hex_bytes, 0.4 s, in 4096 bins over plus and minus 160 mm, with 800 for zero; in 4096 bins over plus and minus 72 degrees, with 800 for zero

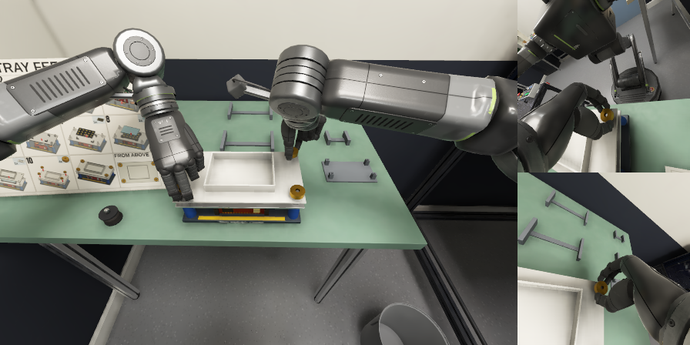R 75 318 377, -1 100 -1, 37 1 93, 22, tips 15 29 124, 24 65 125, 6 67 125, -10 43 56, -22 42 51. L -151 317 266, 1 100 0, -46 1 89, 23, tips 16 -28 124, 24 -65 126, 6 -66 125, -10 -42 56, -22 -42 51. Base. Head 1 35. Camera 422, 0 72 69, 100 0 0

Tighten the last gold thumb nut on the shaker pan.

7F68077FF7F48006DBB7D7FC7A78108058408048018487FE8017EB8038008008008007FC7FB7F98006D1B5280F86C8117FA7AC8078017C78078008008007FB80D80F800800800800800
